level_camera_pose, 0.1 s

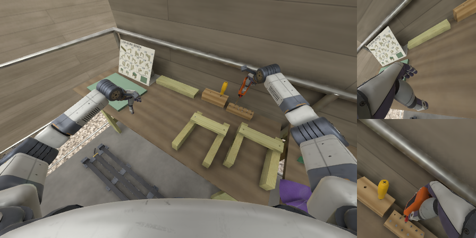R 422 484 638, -10 98 15, 40 -10 91, 38, tips 12 16 128, 21 69 129, 2 68 125, -10 42 58, -22 41 53. L -255 516 504, 0 100 0, -19 0 -98, 84, tips 15 2 125, 21 -96 126, 4 -96 125, -12 -97 122, -27 -96 107. Base. Head 0 52. Camera 684, 0 79 62, 100 0 0
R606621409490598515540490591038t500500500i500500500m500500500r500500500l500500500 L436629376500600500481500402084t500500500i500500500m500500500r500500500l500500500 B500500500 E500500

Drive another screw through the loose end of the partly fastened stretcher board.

R606621409491598515540490591023t501521498i500493499m501485494 Lt501500500l500498500 E499500
